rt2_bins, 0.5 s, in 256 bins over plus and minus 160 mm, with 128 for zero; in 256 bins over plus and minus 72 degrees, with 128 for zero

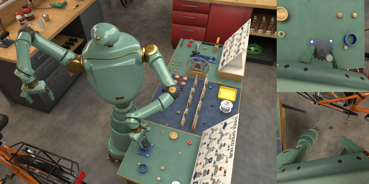R 306 -420 1271, 0 0 -100, 0 -100 0, 110. L 480 121 927, 26 27 -93, 72 -70 0, 50. Base. Camera 1167 89 2143, -68 3 -73, 13 99 -8

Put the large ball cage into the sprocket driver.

0 128 128 128 128 128 128 0 128 128 194 128 128 128 139 128 128 128
